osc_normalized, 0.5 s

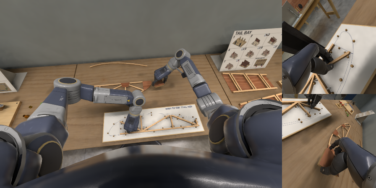R 489 -174 84, -1 4 -100, -23 97 4, 46, tips 16 5 125, 15 87 125, 6 45 63, -10 43 56, -22 42 51. L 221 49 34, 0 -1 -100, 89 -45 1, 4, tips 15 -38 124, 23 -56 125, 5 -56 125, -10 -43 56, -22 -42 51. Base. Head -6 63. Camera 97 -7 718, 45 -4 -89, -10 -100 0

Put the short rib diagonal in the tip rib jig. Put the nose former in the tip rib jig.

[0.000, 0.000, 0.000, 0.000, 0.000, 0.000, 0.36, -0.009, -0.001, 0.000, 0.000, 0.000, 0.000, 0.000, 0.000, 0.000, 0.000, 0.000, 0.000, 0.000, 0.000, 0.000, -0.008, -0.011, 0.000, 0.000, 0.000, 0.000, 1.00, 0.000, 0.000, 0.000, 0.000, 0.000, 0.000, 0.000, 0.000, 0.000, 0.000, 0.000, 0.000, 0.000, 0.000, 0.000, 0.000, 0.000, 0.000, 0.000, 0.000]
